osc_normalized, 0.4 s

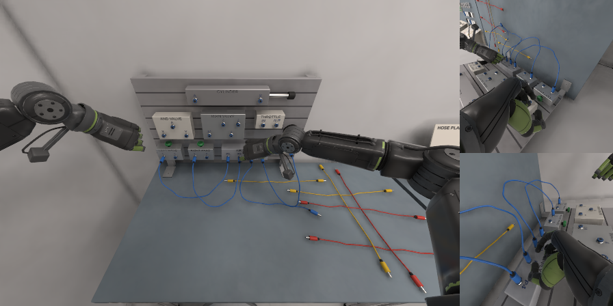R 595 -93 1010, 66 -6 -75, -4 99 -12, 11, tips 17 29 106, 21 66 109, 6 44 67, -10 41 58, -22 40 52. L 518 328 1144, 73 29 -62, 7 86 50, 13, tips 18 -27 107, 17 -67 108, 6 -44 75, -10 -40 66, -21 -39 60. Base. Head 0 40. Camera 109 1 1442, 76 0 -65, 0 -100 0

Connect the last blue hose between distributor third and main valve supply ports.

[-0.300, -0.192, 0.123, 0.011, -0.057, -0.317, 0.75, 0.000, 0.000, 0.000, -0.017, -0.005, -0.005, 0.000, -0.001, 0.024, 0.000, 0.009, 0.029, -0.003, 0.001, 0.014, -0.002, 0.000, 0.001, 0.000, 0.000, 0.000, 0.72, 0.000, 0.000, 0.000, 0.000, 0.000, 0.000, 0.000, 0.000, 0.000, 0.000, 0.000, 0.000, 0.000, 0.000, 0.000, 0.000, 0.000, 0.000, 0.000, 0.000]
